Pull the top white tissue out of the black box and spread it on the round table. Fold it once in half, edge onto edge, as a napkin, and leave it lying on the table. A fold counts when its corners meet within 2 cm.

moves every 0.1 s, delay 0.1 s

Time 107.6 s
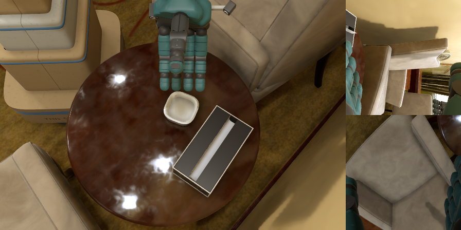C571 R381645272500600499600500506156t500404681i543593684m514593684r486593684l457593684e344598344 L503668335501525403495403475156t500597680i543407683m514407683r486407683l457407683e508614473

L518497518495488504500
L514497515496491503500
L510498512497493502500
L506498508498495501500
L503498504
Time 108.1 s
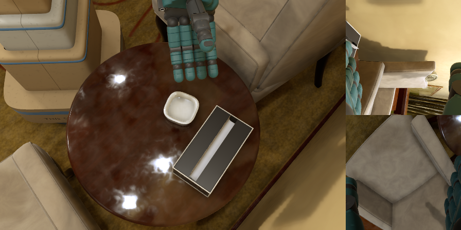C571 R381645272500600499600500506156t500404681i543593684m514593684r486593684l457593684e344598344 L513667343519518404506402483156t500597680i543407683m514407683r486407683l457407683e506614479

hold
hold
hold
hold
L498497502
L498496502
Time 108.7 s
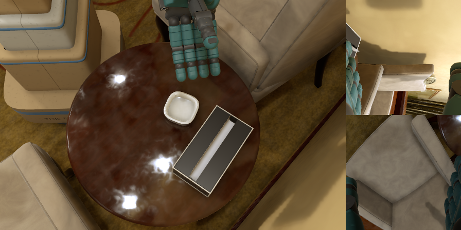C571 R381645272500600499600500506156t500404681i543593684m514593684r486593684l457593684e344598344 L514667344521518404507402484156t500597680i543407683m514407683r486407683l457407683e505614479

L498496502
hold
hold
L500498501501499501500t500499500i500501500m500501500r500501500l500501500
L503502498503495506500t500494500i500506500m500506500r500506500l500506500
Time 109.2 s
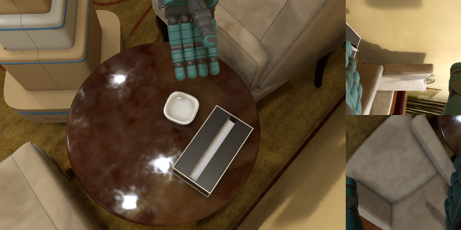C571 R381645272500600499600500506156t500404681i543593684m514593684r486593684l457593684e344598344 L514667344522518404507402483156t500597680i543407683m514407683r486407683l457407683e505613479

L505507494505491510500t500488500i500512500m500512500r500512500l500512500
L506509491507489512500t500488500i500512500m500512500r500512500l500512500
L507511491509489512500t500490500i500511500m500511500r500511500l500511500
R498498502 L507512490511490511500t500490499i500511500m500511500r500511500l500511500
L507513490512490510500t500490500i500511500m500511500r500511500l500511500
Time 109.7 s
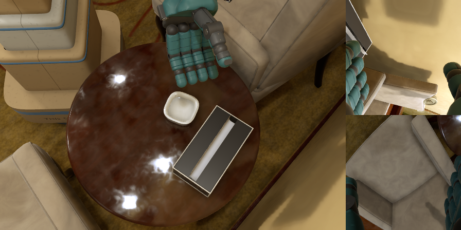C571 R381645272500600499600500506156t500404681i543593684m514593684r486593684l457593684e344598344 L518673340533534412530408475136t500583681i543422684m514422684r486422684l457422684e506617475

L507513489514490509500t500490500i500511500m500511500r500511500l500511500
L507514488515491509500t500490500i500511500m500511500r500511500l500511500
L506513488516493509500t500490500i500511500m500511500r500511500l500511500
L506513488516494509500t500490500i500511500m500511500r500511500l500511500
L507513487516494509500t500490500i500511500m500511500r500511500l500511500
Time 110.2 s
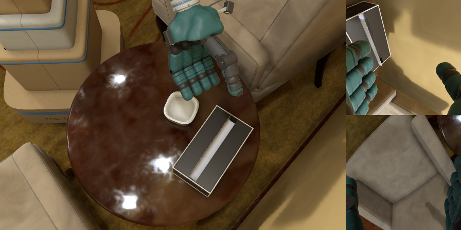C571 R381645271500600499600500506156t500404681i543593684m514593684r486593684l457593684e344598344 L522683333538562431550424459106t500570681i543438684m514438684r486438684l457438684e508624461

L507513488516495509500t500490500i500511500m500511500r500511500l500511500
L506512488516496510500t500490500i500511500m500511500r500511500l500511500
L506512488516495510500t500490500i500512500m500512500r500512500l500512500
L506512489516495510500t500490500i500512500m500512500r500512500l500512500
L506513490516496510500t500489500i500512500m500512500r500512500l500512500
